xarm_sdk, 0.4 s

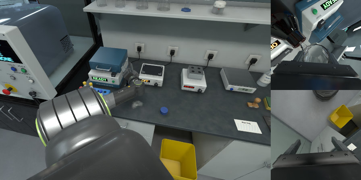R 641 -234 218, 0 0 -100, 0 100 0, 110. L 436 687 185, 23 95 -19, -60 29 75, 68. Camera 100 70 738, 38 58 -72, 84 -54 0
right.set_servo_cartesian([641.3, -233.9, 218.5, -179.9, -0.1, -180.0])
right.set_gripper_position(850)
left.set_servo_cartesian([436.4, 687.4, 184.9, 104.4, 39.5, 175.8])
left.set_gripper_position(527)

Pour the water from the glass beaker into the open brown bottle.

right.set_servo_cartesian([641.2, -234.0, 218.5, -179.9, 0.0, -180.0])
left.set_servo_cartesian([434.1, 683.1, 190.1, 96.8, 41.3, 170.8])
left.set_gripper_position(450)
